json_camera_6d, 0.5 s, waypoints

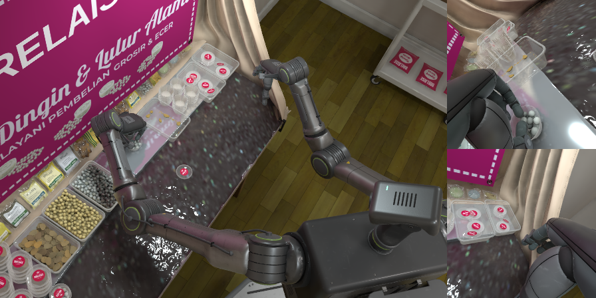R 138 -229 1792, -24 54 81, -18 -84 51, 114, tips 18 -13 147, 25 124 148, 5 125 149, -15 125 145, -33 123 122. L -328 -28 1786, -16 52 84, -59 63 -50, 0, tips 20 -42 128, 22 -67 130, 8 -52 83, -12 -49 73, -26 -48 66. Camera 2327, 16 -52 -84
{"right": {"position": [0.138, -0.229, 1.792], "rotation": [-0.955, 0.025, -0.296, -0.179, -0.843, 0.507], "gripper": 0.114, "thumb": [0.018, -0.013, 0.147], "index": [0.025, 0.124, 0.148], "middle": [0.005, 0.125, 0.149], "ring": [-0.015, 0.125, 0.145], "little": [-0.033, 0.123, 0.122]}, "left": {"position": [-0.328, -0.028, 1.786], "rotation": [0.790, 0.577, -0.206, -0.591, 0.629, -0.504], "gripper": 0.000, "thumb": [0.020, -0.042, 0.128], "index": [0.022, -0.067, 0.130], "middle": [0.008, -0.052, 0.083], "ring": [-0.012, -0.049, 0.073], "little": [-0.026, -0.048, 0.066]}}

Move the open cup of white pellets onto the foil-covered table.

{"right": {"position": [0.138, -0.229, 1.792], "rotation": [-0.955, 0.025, -0.296, -0.179, -0.843, 0.507], "gripper": 0.114, "thumb": [0.018, -0.013, 0.147], "index": [0.025, 0.124, 0.148], "middle": [0.005, 0.125, 0.149], "ring": [-0.015, 0.125, 0.145], "little": [-0.033, 0.123, 0.122]}, "left": {"position": [-0.319, -0.057, 1.740], "rotation": [0.790, 0.577, -0.206, -0.591, 0.629, -0.505], "gripper": 0.007, "thumb": [0.020, -0.037, 0.128], "index": [0.021, -0.074, 0.130], "middle": [0.008, -0.052, 0.088], "ring": [-0.012, -0.049, 0.077], "little": [-0.025, -0.046, 0.070]}}
